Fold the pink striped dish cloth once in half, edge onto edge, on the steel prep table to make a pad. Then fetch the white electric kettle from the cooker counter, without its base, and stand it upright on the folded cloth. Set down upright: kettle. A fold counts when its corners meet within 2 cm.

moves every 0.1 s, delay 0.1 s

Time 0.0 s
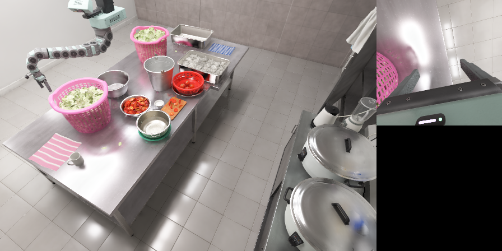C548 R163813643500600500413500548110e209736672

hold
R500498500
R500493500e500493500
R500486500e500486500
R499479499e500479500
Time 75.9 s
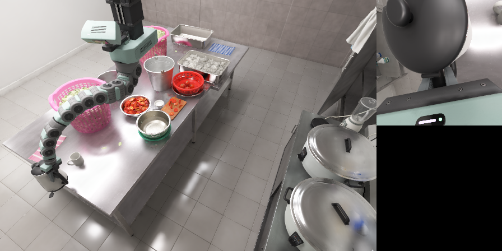C548 R276815417482596476534529589024e326711461

R497494498500500503500 B494471439
B495473443
B495475447
B495477450
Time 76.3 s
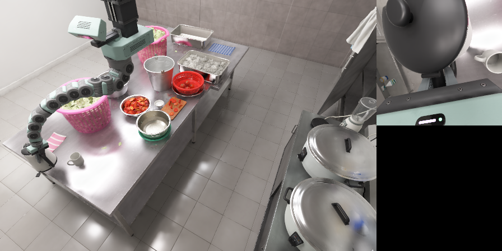C548 R239815451479595479550529582024e296711486

B496479453
B497480458
B497482462
R497494501502500502500 B497484466
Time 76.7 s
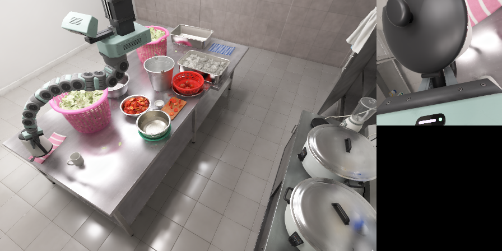C548 R215815480475595481560531574024e276711509

B497486471
R498496499501500502500 B498488476
B499491480
B499493484
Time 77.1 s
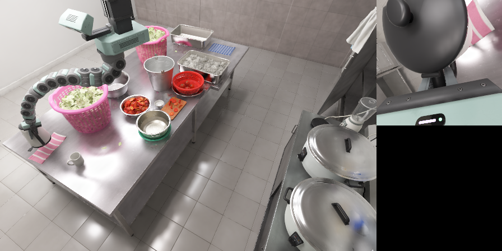C548 R203815501474595483567531568024e265711526

B499495488
B499497493
hold
R499497498
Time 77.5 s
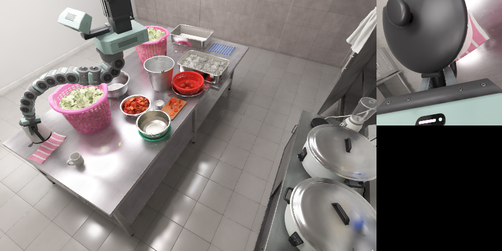C548 R200815509475596485569529566024e261711533

hold
hold
hold
hold
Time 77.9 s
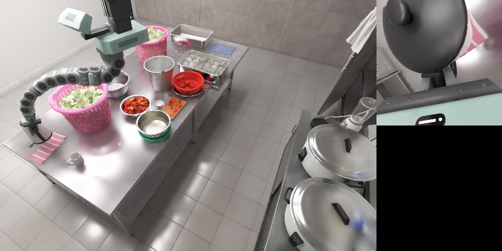C548 R200815508474595484569529566024e261711532

hold
R499496500504500501500
hold
hold
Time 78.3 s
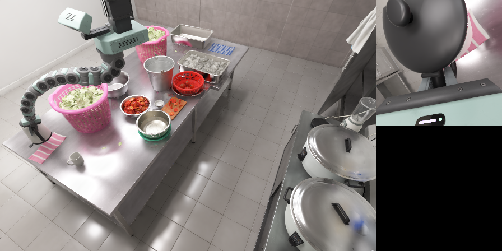C548 R199815508473595484568530566024e261711532

R504503494500500502500e505507494
R506511487e511514489
R514520483e512522481
R516524480504501502500
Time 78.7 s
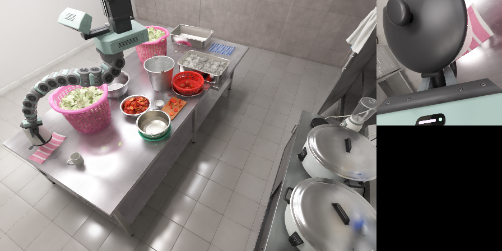C548 R202819505474595482569531566024e263714532

R510527482
R510525488502500502500
R505521494
R498517499
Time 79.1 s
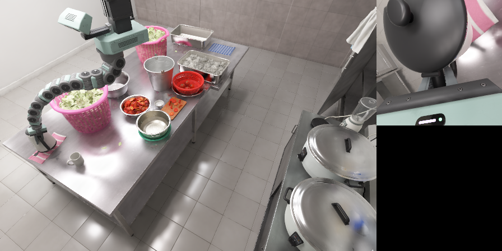C548 R208831498474595483569531566024e267724525

R496512504502500503500
R500507503
R496504501501500502500
R494503505
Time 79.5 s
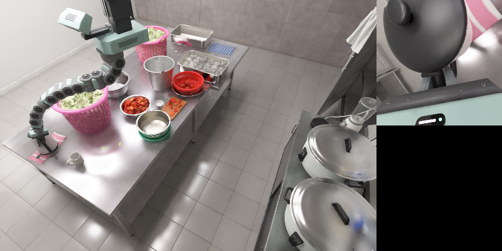C548 R207838497473595481568532566024e267732524

R499501504
hold
R500498500500500500500
R500497501499500499500
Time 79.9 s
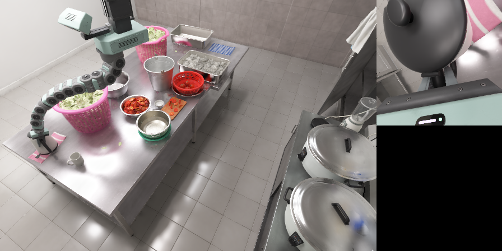C548 R206839498471594483568532566024e268734524

hold
hold
R500496500500500501500
hold
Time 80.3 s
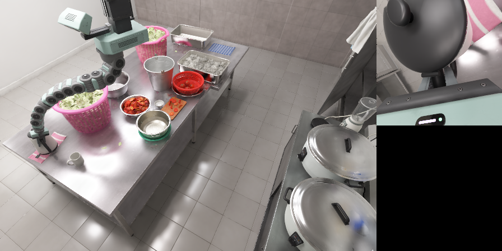C548 R206839499471594483568533566024e268733524

hold
hold
R499497500
hold
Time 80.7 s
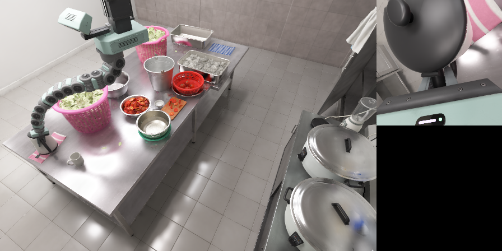C548 R206838498471594482568533565024e267732525

hold
R500495500500500502500
hold
hold
